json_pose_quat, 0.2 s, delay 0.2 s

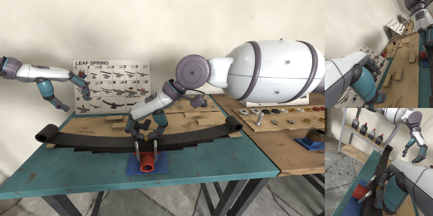R 577 26 98, 0 7 -100, 6 100 7, 2, tips 24 41 133, 27 73 135, 9 54 89. L 718 298 171, 17 -20 -96, -63 73 -26, 57, tips 21 -19 153, 30 -97 155, 6 -96 155. Base. Head -4 31. Camera 269 -6 397, 85 -6 -52, -7 -100 0
{"right": {"position": [0.577, 0.026, 0.098], "rotation": [0.002, -0.032, -0.999, -0.033], "gripper": 0.002, "thumb": [0.024, 0.041, 0.133], "index": [0.027, 0.073, 0.135], "middle": [0.009, 0.054, 0.089]}, "left": {"position": [0.718, 0.298, 0.171], "rotation": [0.046, -0.344, 0.929, -0.124], "gripper": 0.057, "thumb": [0.021, -0.019, 0.153], "index": [0.030, -0.097, 0.155], "middle": [0.006, -0.096, 0.155]}, "base": [0.000, 0.000, 0.000], "head": [-0.070, 0.542]}

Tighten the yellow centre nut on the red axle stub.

{"right": {"position": [0.577, 0.025, 0.098], "rotation": [-0.006, -0.157, -0.987, -0.034], "gripper": 0.000, "thumb": [0.025, 0.048, 0.131], "index": [0.028, 0.067, 0.133], "middle": [0.009, 0.054, 0.086]}, "left": {"position": [0.718, 0.298, 0.169], "rotation": [0.046, -0.345, 0.929, -0.124]}}
